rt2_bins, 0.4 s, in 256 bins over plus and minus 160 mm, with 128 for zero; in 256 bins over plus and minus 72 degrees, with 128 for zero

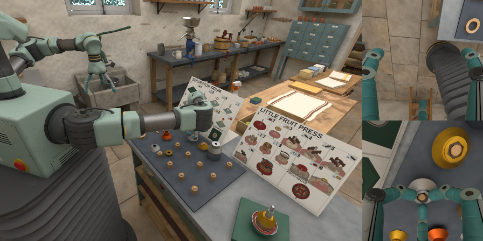R 529 -449 898, 0 0 -100, -83 56 0, 22, tips 0 -19 132, 17 10 132, -16 9 132. L 496 90 1125, 0 0 -100, 0 -100 0, 142, tips 0 82 147, 71 -41 147, -71 -41 147. Base. Camera -293 -593 1550, 81 22 -55, 28 -96 4

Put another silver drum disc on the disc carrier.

0 118 118 177 128 128 129 242 128 129 128 125 127 126 130 126 127 128 128 128 128 128 128 0 128 128 128 128 128 128 128 128 128 128 128 128
